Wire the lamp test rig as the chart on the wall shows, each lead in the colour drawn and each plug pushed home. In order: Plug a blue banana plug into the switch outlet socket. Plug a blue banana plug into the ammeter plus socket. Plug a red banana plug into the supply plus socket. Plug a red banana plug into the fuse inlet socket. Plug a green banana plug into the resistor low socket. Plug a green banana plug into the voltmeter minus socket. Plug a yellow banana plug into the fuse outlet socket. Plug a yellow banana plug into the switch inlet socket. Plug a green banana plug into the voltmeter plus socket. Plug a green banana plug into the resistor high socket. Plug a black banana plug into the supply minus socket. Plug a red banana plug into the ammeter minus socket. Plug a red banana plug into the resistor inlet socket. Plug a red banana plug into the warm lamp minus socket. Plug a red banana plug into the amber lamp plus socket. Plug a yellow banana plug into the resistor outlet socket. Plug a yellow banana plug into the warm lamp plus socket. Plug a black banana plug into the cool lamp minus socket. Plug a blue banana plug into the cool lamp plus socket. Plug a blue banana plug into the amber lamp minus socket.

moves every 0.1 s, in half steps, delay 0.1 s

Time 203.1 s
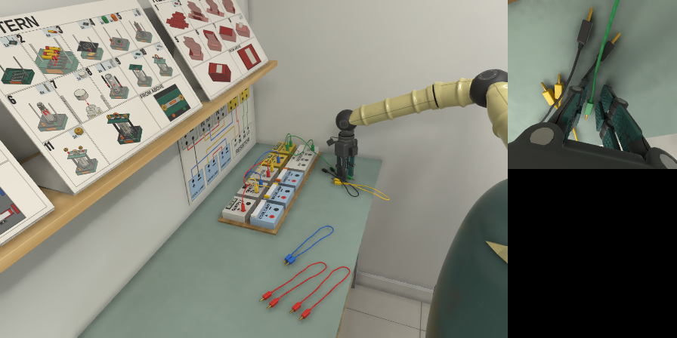C530 R584696578503600495581500558023e675592520

hold
hold
hold
hold
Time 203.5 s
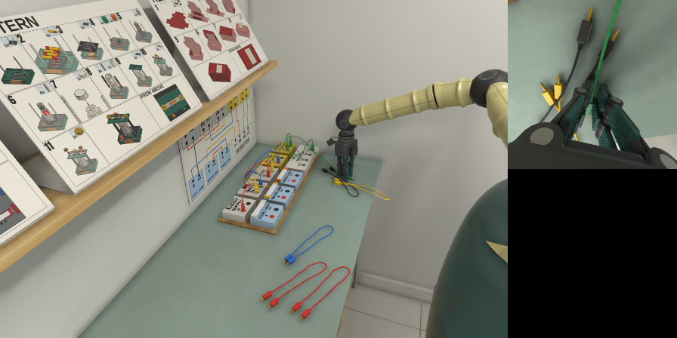C530 R584696578503600495581500558011e675592520

R500480500502500500500
R500460502
R498438502504498504500
R494424503509496507500e529472487
